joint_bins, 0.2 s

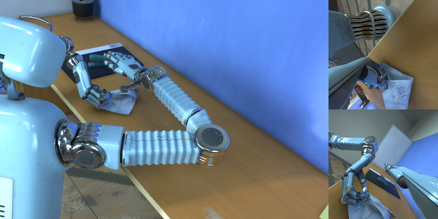R joints 21 91 16 130 90 -35 15, 562 -162 106, 19 26 -95, 76 58 31, 54, tips 57 140 60, 29 204 87, 4 218 91, -20 206 88, -44 176 76. L joints 86 37 -36 96 103 -83 -141, 549 -121 43, 47 -81 -35, 77 18 62, 0, tips 15 -79 127, 25 -90 128, 7 -91 128, -11 -90 122, -28 -93 106. Torso joints 124. Camera -467 -413 750, 81 5 -58, 13 -99 9

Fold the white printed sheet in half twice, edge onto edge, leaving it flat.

128 128 128 128 127 128 129 150 148 101 152 126 112 147 129 113 144 130 122 135 129 127 130 128 128 128 128 128 128 128 0 128 128 128 128 128 128 128 128 128 128 128 128 128 128 128 128
